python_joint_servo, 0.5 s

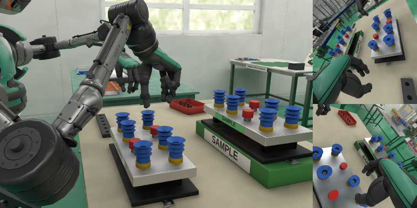R joints 55 55 -20 124 73 -95 18, 457 -203 206, -1 0 -100, 87 50 -1, 56, tips 15 11 124, 24 82 125, 7 83 125, -10 40 66, -21 39 60. L joints 95 68 -77 118 102 -60 -12, 459 144 165, 3 -6 -100, -49 87 -6, 24, tips 15 -27 124, 24 -66 125, 6 -66 125, -10 -40 66, -22 -39 59. Torso joints 230. Base. Camera 244 -836 373, 31 92 -26, 95 -32 0
right.servo_j([0.965, 0.962, -0.354, 2.166, 1.274, -1.651, 0.317])
right.gripper.move(0.056)
right.move_thumb(0.015, 0.011, 0.124)
right.move_index(0.024, 0.082, 0.125)
right.move_middle(0.007, 0.083, 0.125)
right.move_ring(-0.010, 0.040, 0.066)
right.move_little(-0.021, 0.039, 0.060)
left.servo_j([1.660, 1.191, -1.342, 2.061, 1.783, -1.045, -0.212])
left.gripper.move(0.024)
left.move_thumb(0.015, -0.027, 0.124)
left.move_index(0.024, -0.066, 0.125)
left.move_middle(0.006, -0.066, 0.125)
left.move_ring(-0.010, -0.040, 0.066)
left.move_little(-0.022, -0.039, 0.059)
torso.move(0.230)
base.move(0.000, 0.000, 0.000)

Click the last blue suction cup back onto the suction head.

finish()
